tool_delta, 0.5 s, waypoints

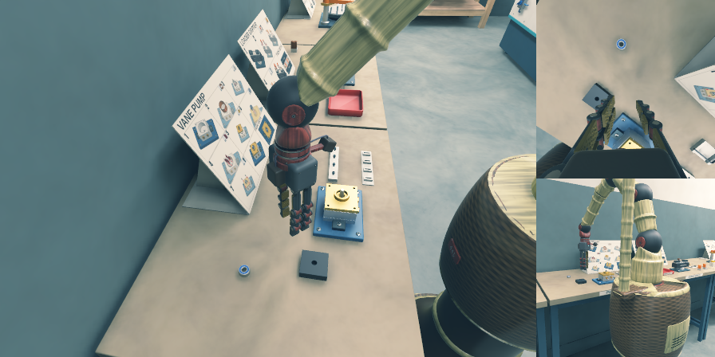R 31 513 440, 1 100 1, -53 0 85, 42. Camera 613, -3 67 74, 100 4 0

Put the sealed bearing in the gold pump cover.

R627493542500501500500
